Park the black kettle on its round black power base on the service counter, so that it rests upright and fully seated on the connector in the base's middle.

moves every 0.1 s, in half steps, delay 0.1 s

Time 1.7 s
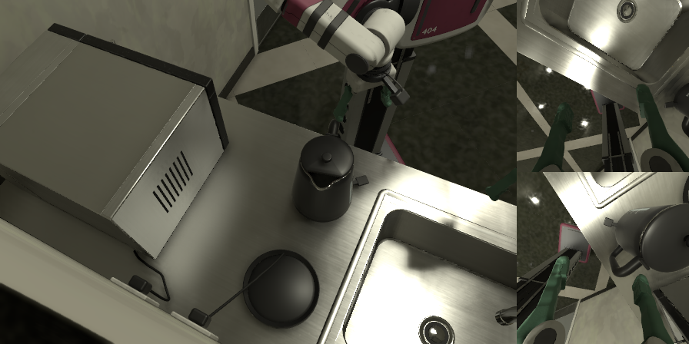C560 R538682388500600500405500470100e488610415 L611691341500600500405500470100e636654392

hold
R500496500 L500496500
R500484500e500484500 L500484500e500484500
R500468500e500466500 L501468502e500470500
R501456502e500458500 L501456502e500458500
R501448502e497460503 L501448502e500450500
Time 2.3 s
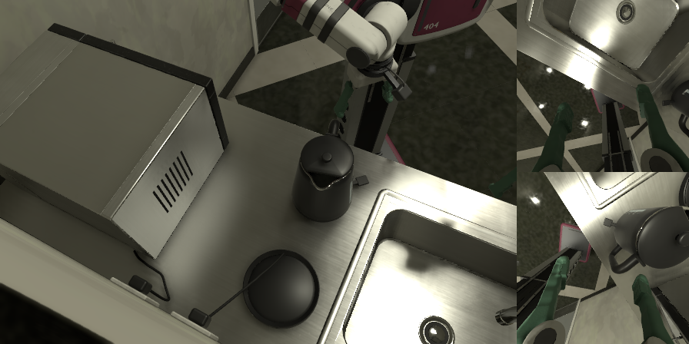C560 R538677388500600500405500470100e488607415 L611686341500600500405500470100e636650392

R501452502e499460503 L500452500e500452500
R501458502e500460500 L500458500e500458500
R500462500e500460500 L500460500e500462500
R499462498e500460500 L500460500e500460500
R500460500e500460500 L500460500e500460500
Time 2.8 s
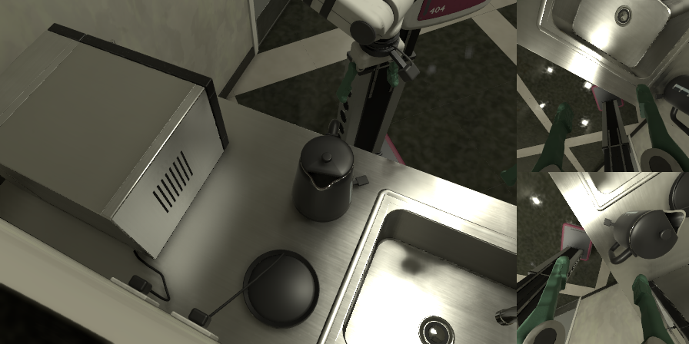C560 R538664388500600500405500470100e487595415 L611673341500600500405500470100e636638392

R501460502e500460500 L500462500e500462500
R501464502e501460497 L500466500e500464500
R500476500e503460497 L501476502e500474500
R500490500e503478497 L500488500
L500498500
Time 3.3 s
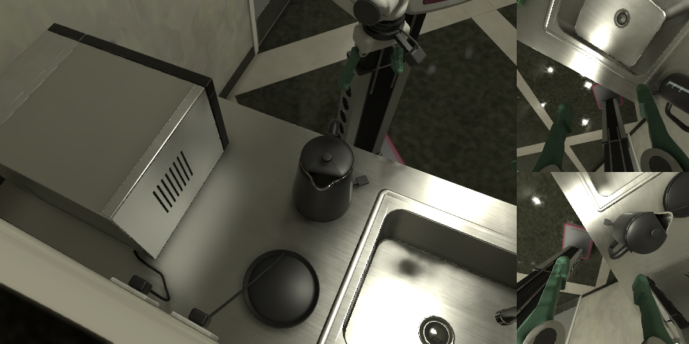C560 R538656388500600500405500470100e488584415 L611664341500600500405500470100e636628392

hold
hold
hold
hold
R496502501
R490508501501504502500
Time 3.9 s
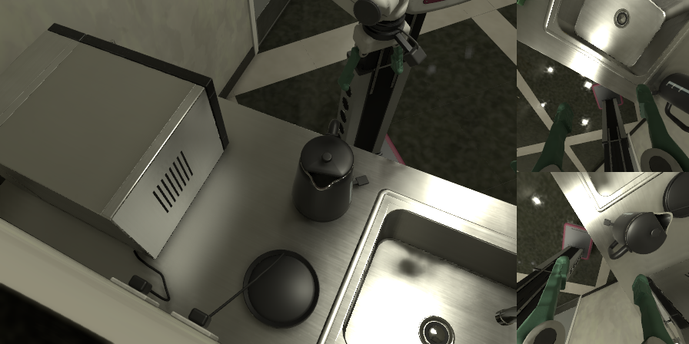C560 R538656388500600500405500470100e488584415 L611664341500600500405500470100e636628392

R481518500499506504500
R470528499500510506500
R465536497499514509500
R461542491495518510500
R463548489491522511500e466594479
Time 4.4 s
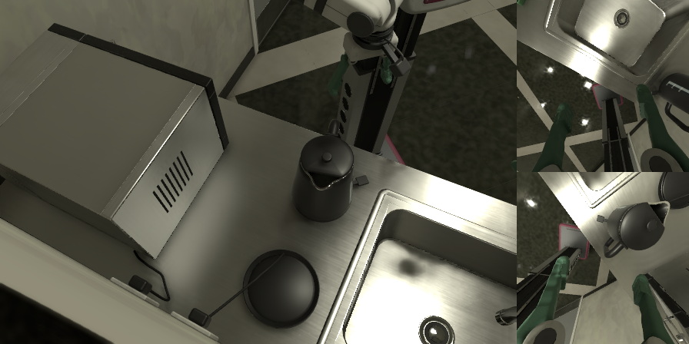C560 R532662388496600500403496478100e482595412 L611664341500600500405500470100e636628392

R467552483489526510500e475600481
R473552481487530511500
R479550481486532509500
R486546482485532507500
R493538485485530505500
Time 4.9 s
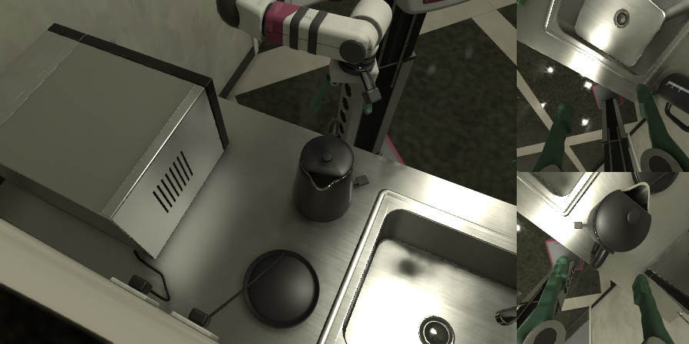C560 R524676383487599492401487504100e475623407 L611664341500600500405500470100e636628392

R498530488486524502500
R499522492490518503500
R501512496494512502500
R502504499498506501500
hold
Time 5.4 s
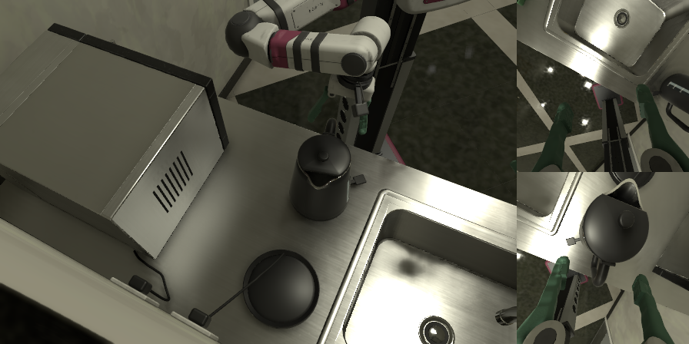C560 R523684380482597485404486526100e477639406 L611664341500600500405500470100e636628392

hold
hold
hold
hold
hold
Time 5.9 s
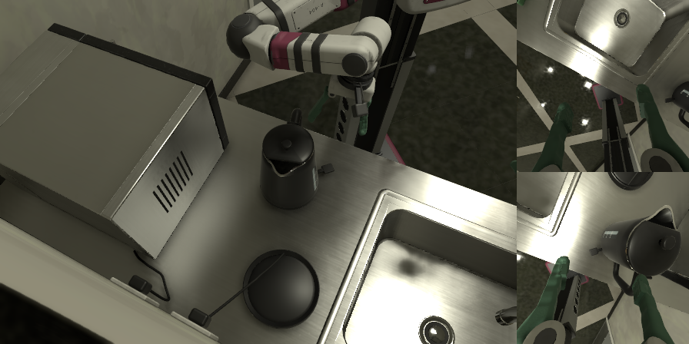C560 R523684380481597485405486527100e477640405 L611664341500600500405500470100e636628392

R478498518505500509460
R457496535512500519500
R443496546516500524500
R438498549517500528500
R436504548516500529500
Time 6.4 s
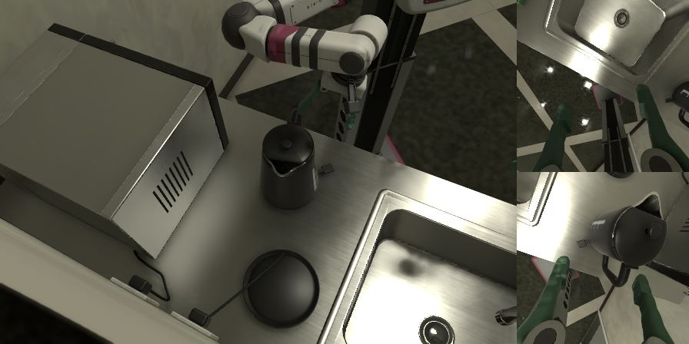C560 R515684386470595493407473525098e475633408 L611664341500600500405500470100e636628392

R437514539511498526500
R451536516497494518500
R464556493485490511500
R474558485481490506500
R481550485484492503500
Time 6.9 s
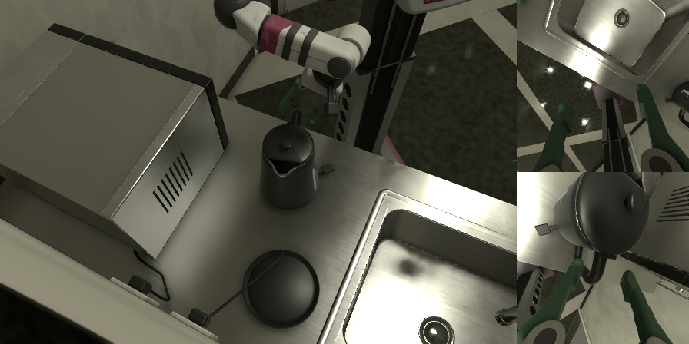C560 R501692393452587493413454521060e472630416 L611664341500600500405500470100e636628392

R486540490490494501500
R489530493494498502475
R492524494498500501500
R492522496
R494516496
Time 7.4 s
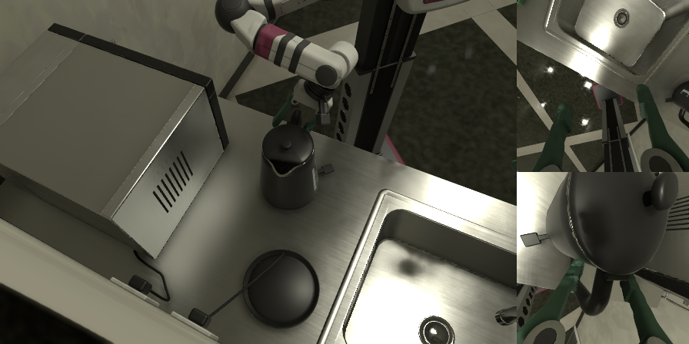C560 R496702391451586483413455521058e471639423 L611664341500600500405500470100e636628392

hold
hold
R499498498500500500464
R500498500
hold
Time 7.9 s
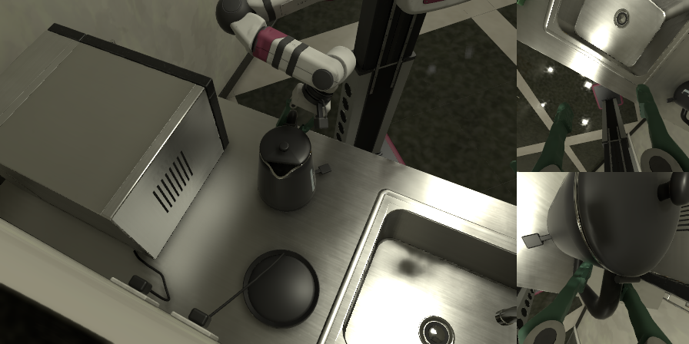C560 R496704390451586484413455521034e471640424 L611664341500600500405500470100e636628392

hold
hold
hold
hold
hold
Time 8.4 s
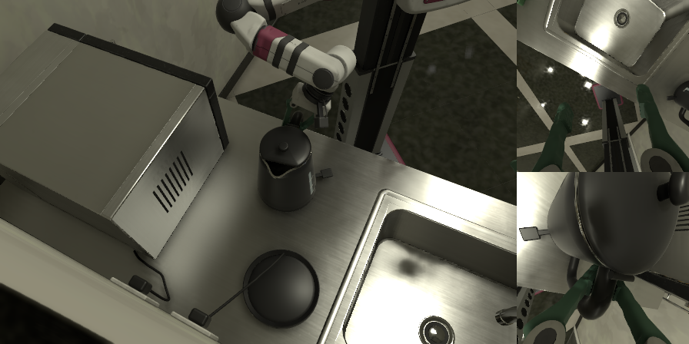C560 R496704390451586483413454521006e471640424 L611664341500600500405500470100e636628392

hold
hold
R500486500
R499468498
R501446485
R507434468
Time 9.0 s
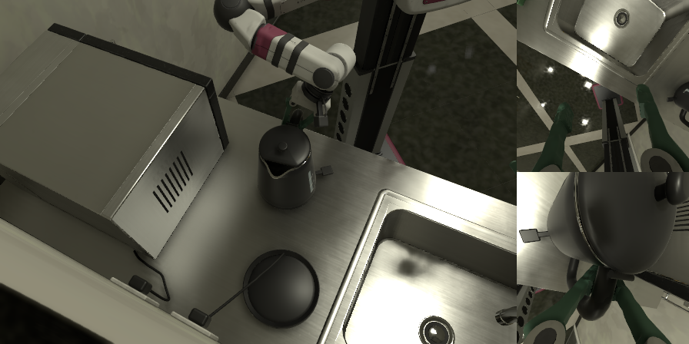C560 R496702390451586484413455520006e471635422 L611664341500600500405500470100e636628392

R513438441492500502500
R514456413489498504500
R512478400489494504500
R510492394489492504500
R506496395490492503500
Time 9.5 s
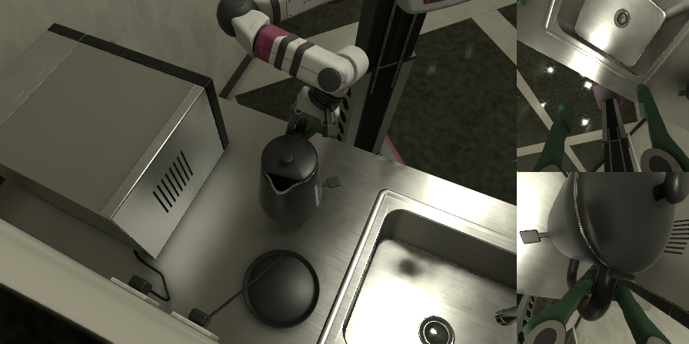C560 R498689372451585482413454520005e474635412 L611664341500600500405500470100e636628392

R507494397492492501500
R507492399492494501500
R508492401492494502500
R508494409492494502500
R508496415492494501500
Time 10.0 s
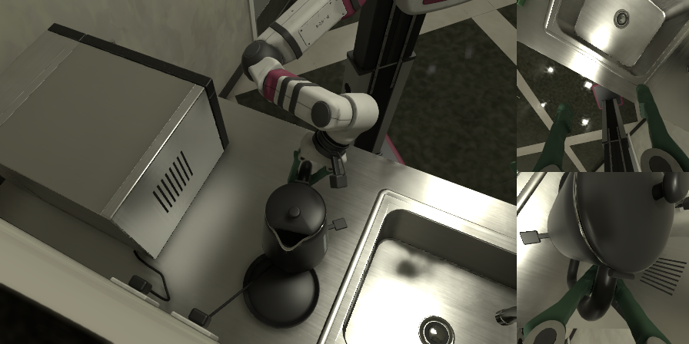C560 R498690343452585479412454516005e486653399 L611664340500600500405500470100e636628392

R508504428
R508510439492496502500
R503510451
R497506457
R487500466
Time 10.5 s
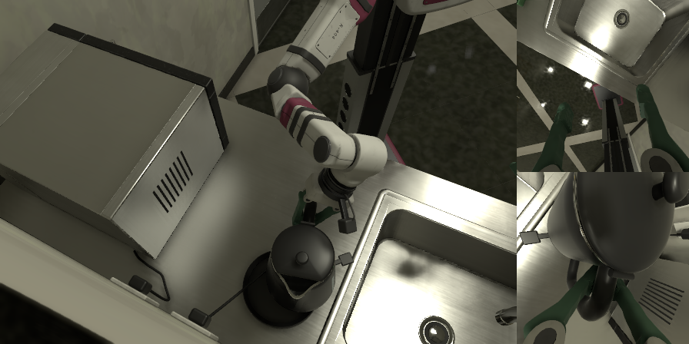C560 R500693324452585477412454513005e497659388 L611664340500600500405500470100e636628392

R479496475
R473494488
R469492502
R469490514
R473490519
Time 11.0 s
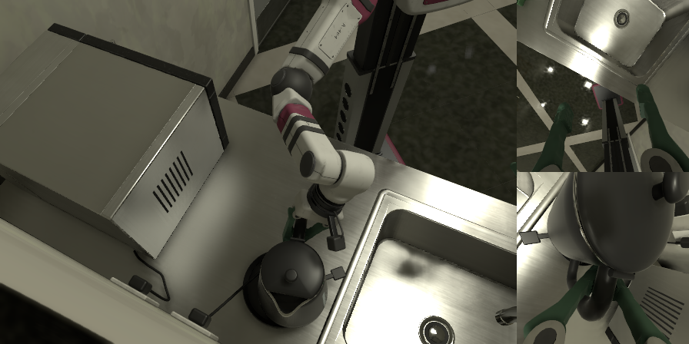C560 R494695317453585476412455513005e498657387 L611664340500600500405500470100e636628392

R478490522
R481490521
R490492514
R498492507
hold
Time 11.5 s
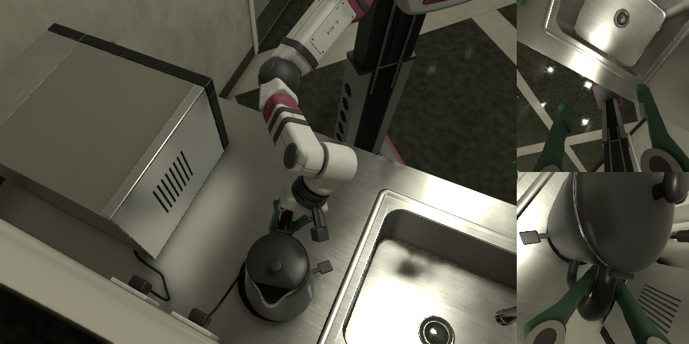C560 R487695321452584475412454513005e492655391 L611664340500600500405500470100e636628392

R503492503496502499500
hold
R504492505494500502500
hold
hold
